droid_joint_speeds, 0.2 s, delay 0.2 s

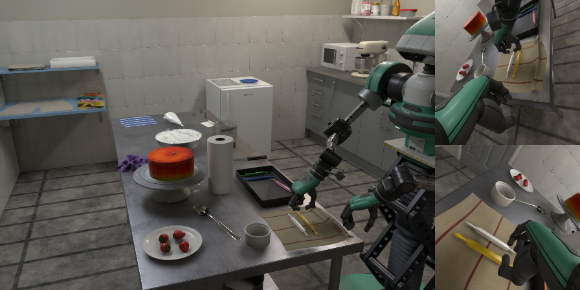R joints 46 8 -62 77 9 -75 62, 542 32 885, 1 0 -100, 100 -6 1, 10, tips 17 29 106, 18 64 107, 7 44 73, -10 41 62, -21 38 57. L joints 17 46 -14 101 70 -71 -37, 468 256 938, 1 0 -100, -60 80 0, 30, tips 15 -24 124, 21 -69 125, 4 -69 125, -13 -70 122, -27 -72 109. Torso joints 355. Base. Camera 1200 1125 1594, -28 -90 -34, -95 30 -1

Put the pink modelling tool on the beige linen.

[-0.03, 0.09, 0.02, 0.12, 0.02, -0.03, -0.02, 0.83, -0.004, -0.027, 0.002, -0.005, 0.032, 0.000, 0.000, 0.000, 0.000, 0.000, 0.000, 0.000, 0.000, 0.000, 0.000, 0.00, 0.00, 0.00, 0.00, 0.00, 0.00, 0.00, 0.69, 0.000, 0.000, 0.000, 0.000, 0.000, 0.000, 0.000, 0.000, 0.000, 0.000, 0.000, 0.000, 0.000, 0.000, 0.000, 0.000, 0.000, 0.000, 0.00]
